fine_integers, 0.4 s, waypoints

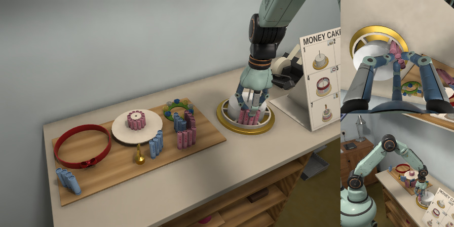R 357 -325 78, -5 3 -100, 33 94 1, 15, tips 0 -15 146, 15 9 147, -13 6 145. Base. Camera 70 250 552, 59 -50 -63, -66 -75 -3
35684,-32509,7794,-5230,-30439,-310,1508,0,-1478,14609,1519,895,14708,-1285,607,14541,0,0,0

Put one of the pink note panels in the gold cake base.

35619,-32468,7765,-5247,-30420,-291,1409,0,-1410,14586,1521,893,14711,-1284,709,14541,-3,-1,0
